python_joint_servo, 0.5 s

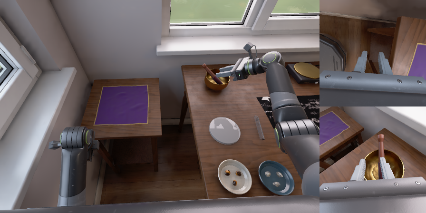R joints 38 33 59 74 -73 -62, 703 -322 871, 49 62 -61, 79 -62 1, 33. L joints -2 1 120 -7 -105 88, 398 272 733, 21 14 -97, 98 0 21, 26. Torso joints 672. Camera 129 -5 1375, 60 -3 -80, -4 -100 0
right.servo_j([0.672, 0.577, 1.033, 1.287, -1.277, -1.075])
right.gripper.move(0.033)
left.servo_j([-0.044, 0.021, 2.087, -0.124, -1.827, 1.534])
left.gripper.move(0.026)
torso.move(0.672)

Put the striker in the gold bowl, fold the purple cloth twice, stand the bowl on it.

right.servo_j([0.545, 0.458, 1.393, 1.169, -1.421, -0.941])
right.gripper.move(0.026)
left.servo_j([0.112, 0.080, 1.986, -0.065, -1.910, 1.584])
